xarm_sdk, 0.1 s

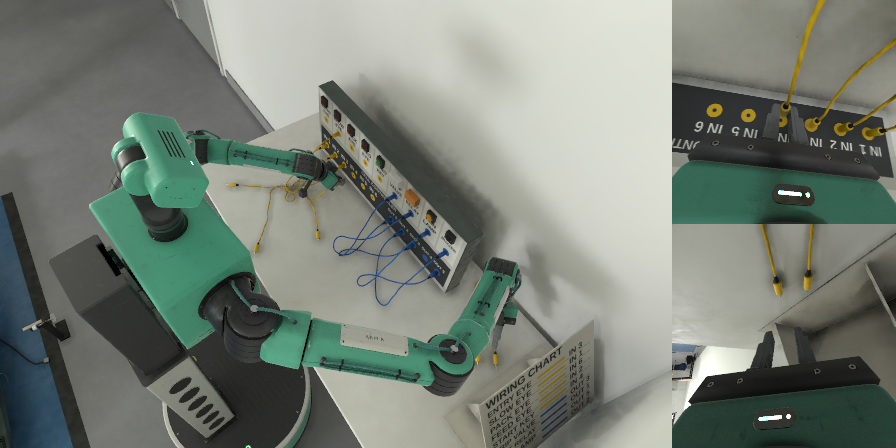R 584 -554 906, -47 -43 -77, 67 -74 0, 30. L 670 170 868, 64 -9 -76, 13 99 0, 13. Base. Camera -26 -627 2127, 37 43 -82, 77 -64 0
right.set_servo_cartesian([584.0, -554.1, 905.8, -179.7, 39.8, 42.5])
right.set_gripper_position(231)
left.set_servo_cartesian([670.5, 169.6, 868.1, -179.7, 40.4, 172.6])
left.set_gripper_position(98)
base.move(0.0, 0.0, 0.0)

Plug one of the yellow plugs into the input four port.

right.set_servo_cartesian([583.9, -554.0, 906.2, -179.7, 39.7, 42.5])
left.set_servo_cartesian([674.5, 168.7, 868.0, -179.8, 40.4, 172.6])
left.set_gripper_position(3)
